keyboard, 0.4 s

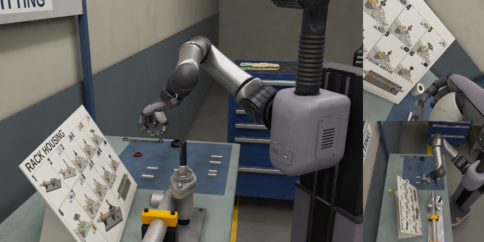R -84 382 1023, -1 100 0, -91 -1 41, 4, tips 15 26 90, 16 48 91, 6 37 56, -8 35 50. Base. Camera 572, 0 31 95, 100 1 0

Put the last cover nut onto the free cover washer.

> d49 r9 s66 e1 x3
